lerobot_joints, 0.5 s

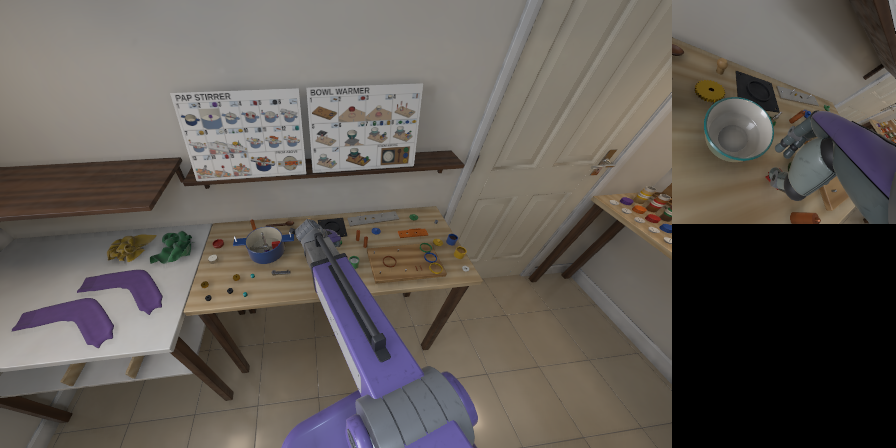R joints 4 79 80 -35 -62 66, 664 -127 101, -3 -1 -100, 52 -85 0, 22, tips 15 29 122, 24 66 123, 7 66 122, -9 31 78, -18 32 70. Torso joints 708. Base. Camera 31 135 892, 66 -31 -69, -43 -90 0
{"j1.pos": 3.9, "j2.pos": 79.1, "j3.pos": 79.7, "j4.pos": -34.8, "j5.pos": -62.0, "j6.pos": 66.3, "grip.pos": 24, "thumb_x.pos": 15.1, "thumb_y.pos": 29.2, "thumb_z.pos": 121.6, "index_x.pos": 23.7, "index_y.pos": 65.9, "index_z.pos": 122.9, "middle_x.pos": 6.6, "middle_y.pos": 66.2, "middle_z.pos": 122.4, "ring_x.pos": -8.5, "ring_y.pos": 31.2, "ring_z.pos": 77.9, "little_x.pos": -18.3, "little_y.pos": 32.0, "little_z.pos": 69.9, "t1.pos": 707.6, "forward.pos": 0.0, "left.pos": 0.0, "turn_left.pos": 0.0}

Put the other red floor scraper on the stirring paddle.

{"j1.pos": 7.2, "j2.pos": 77.4, "j3.pos": 60.8, "j4.pos": -36.1, "j5.pos": -62.8, "j6.pos": 72.1, "grip.pos": 24, "thumb_x.pos": 15.3, "thumb_y.pos": 28.6, "thumb_z.pos": 121.7, "index_x.pos": 23.6, "index_y.pos": 66.1, "index_z.pos": 122.5, "middle_x.pos": 6.5, "middle_y.pos": 66.3, "middle_z.pos": 122.4, "ring_x.pos": -8.5, "ring_y.pos": 31.2, "ring_z.pos": 77.6, "little_x.pos": -17.7, "little_y.pos": 32.8, "little_z.pos": 70.8, "t1.pos": 707.7, "forward.pos": 0.0, "left.pos": 0.1, "turn_left.pos": 0.0}
